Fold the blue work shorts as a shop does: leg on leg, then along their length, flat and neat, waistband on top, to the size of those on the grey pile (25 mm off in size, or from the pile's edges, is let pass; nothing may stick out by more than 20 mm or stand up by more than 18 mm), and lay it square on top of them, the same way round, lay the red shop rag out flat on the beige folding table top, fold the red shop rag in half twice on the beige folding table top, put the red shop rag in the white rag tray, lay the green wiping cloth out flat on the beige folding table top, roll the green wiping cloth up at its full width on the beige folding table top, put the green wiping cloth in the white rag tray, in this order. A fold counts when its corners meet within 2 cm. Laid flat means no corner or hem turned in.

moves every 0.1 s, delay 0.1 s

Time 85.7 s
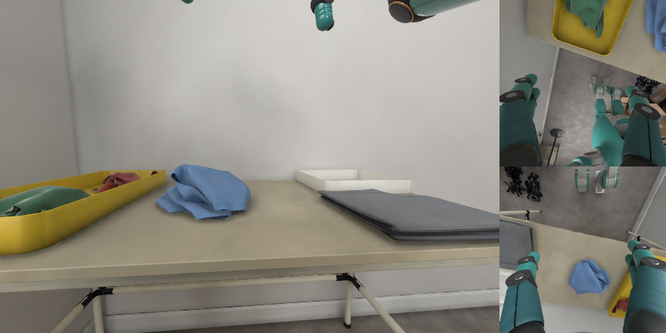C506 R508463294500600500406500466126t500425646i512574647m488574647e569440317 L399454296500600500594500534126t500575645i512426647m488426647e384430231 E480506

hold
B504500495
B515500481
B528500463
B539500448
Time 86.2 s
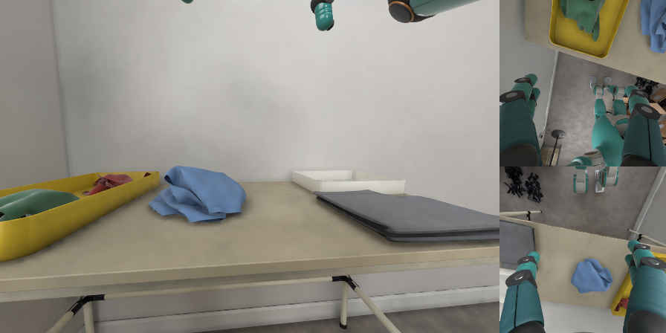C507 R505463298500600501405500469126t500425646i512574647m488574647e565441321 L396454304500600501595500531126t500575645i512426647m488426647e379431237 E480506

B545500441
B545500441
B540500447
B530500460
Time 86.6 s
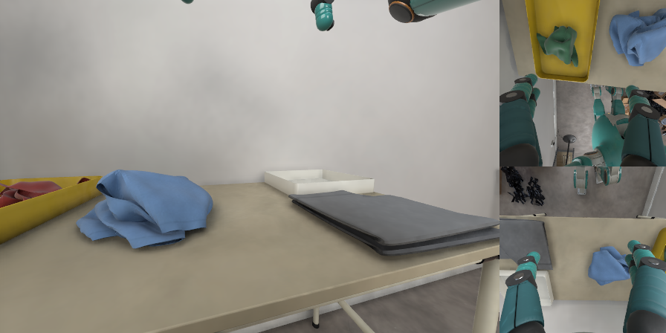C506 R503465301500600500405500468126t500425646i512574647m488574647e563442322 L394456305500600500595500532126t500575645i512426647m488426647e378432236 E480506

B517500477
hold
hold
hold
